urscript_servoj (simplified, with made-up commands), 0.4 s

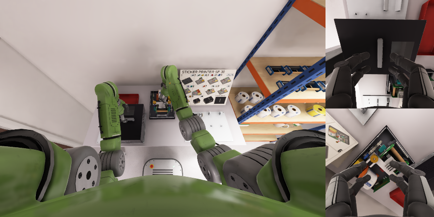R joints -19 14 40 54 130 135 10, 564 -28 159, 4 2 -100, -76 66 -1, 52, tips 18 -37 147, 18 31 146, -18 31 146, -18 -31 146. L joints 10 -38 82 69 120 148 -70, 413 254 182, 0 0 -100, 100 0 0, 46, tips 18 31 147, 18 -31 146, -18 -31 147, -18 31 146. Torso joints 842. Base. Head 0 60. Camera 100 1 821, 50 0 -87, 0 -100 0
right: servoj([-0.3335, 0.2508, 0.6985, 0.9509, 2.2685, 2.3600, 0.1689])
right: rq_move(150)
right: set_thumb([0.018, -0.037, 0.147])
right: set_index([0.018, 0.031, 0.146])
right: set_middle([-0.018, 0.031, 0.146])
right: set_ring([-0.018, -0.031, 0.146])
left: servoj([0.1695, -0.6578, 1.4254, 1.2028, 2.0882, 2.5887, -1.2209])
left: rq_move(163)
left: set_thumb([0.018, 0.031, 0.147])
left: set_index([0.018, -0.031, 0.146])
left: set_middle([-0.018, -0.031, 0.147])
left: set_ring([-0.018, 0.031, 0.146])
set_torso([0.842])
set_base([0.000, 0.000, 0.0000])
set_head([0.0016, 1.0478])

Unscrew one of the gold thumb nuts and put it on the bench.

right: servoj([-0.3174, 0.2501, 0.7293, 0.8973, 2.2800, 2.3448, -0.1023])
right: rq_move(147)
right: set_thumb([0.018, -0.035, 0.147])
right: set_index([0.018, 0.035, 0.147])
right: set_middle([-0.018, 0.035, 0.147])
right: set_ring([-0.018, -0.035, 0.147])
left: rq_move(161)
left: set_index([0.018, -0.032, 0.146])
left: set_middle([-0.018, -0.032, 0.146])
